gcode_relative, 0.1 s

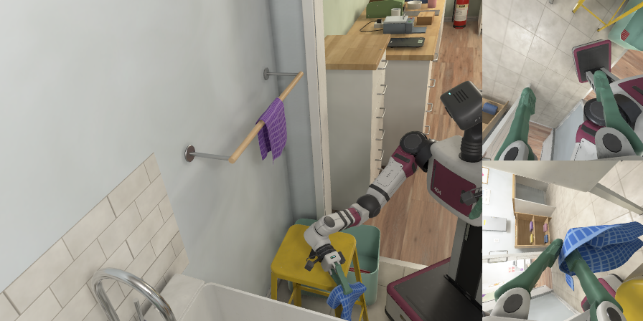R 569 81 705, -1 90 -43, 0 -43 -90, 2. L 270 289 1012, 0 0 -100, 0 -100 0, 100. Camera 1024 827 1799, -21 -82 -54, -93 34 -15

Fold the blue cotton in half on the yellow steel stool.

T1 G91 G1 X0.2 Y-7.9 Z-4.8 A-1.0 B0.1 C0.0 S0.0
